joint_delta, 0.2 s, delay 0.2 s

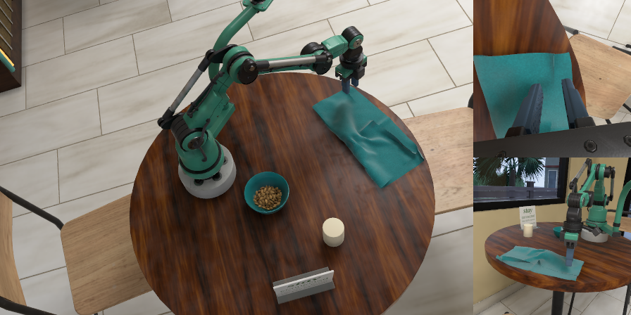R joints -59 52 118 0 90 78, 222 372 799, 0 0 -100, 33 95 0, 22. Camera 560 -387 1866, -39 35 -85, 84 52 -17

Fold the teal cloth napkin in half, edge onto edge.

R520465455500500480500
